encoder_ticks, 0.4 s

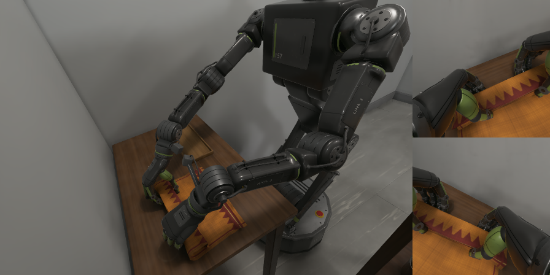R joints 61 -4 -63 36 42 -42 41, 666 58 29, -3 31 -95, 100 8 -1, 45, tips 15 1 124, 21 61 126, 4 61 125, -13 60 123, -28 90 109. L joints 40 13 -17 63 28 -60 18, 656 180 31, 1 -31 -95, -100 -8 1, 44, tips 15 -3 124, 21 -62 126, 4 -62 126, -13 -61 122, -27 -62 110. Torso joints 452. Base. Camera 652 504 549, -29 -75 -60, -88 45 -14
2745,2002,1335,2452,2527,1569,2517,45,15,1,124,21,61,126,4,61,125,-13,60,123,-28,90,109,2505,2195,1852,2764,2362,1367,2257,44,15,-3,124,21,-62,126,4,-62,126,-13,-61,122,-27,-62,110,452,0,0,2048

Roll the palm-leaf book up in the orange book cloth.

2768,1980,1287,2385,2590,1608,2497,30,16,19,124,20,52,123,4,59,124,-12,55,122,-27,91,109,2520,2189,1852,2731,2363,1381,2249,29,16,-24,123,21,-54,123,4,-55,124,-12,-58,121,-28,-60,109,452,0,0,2048
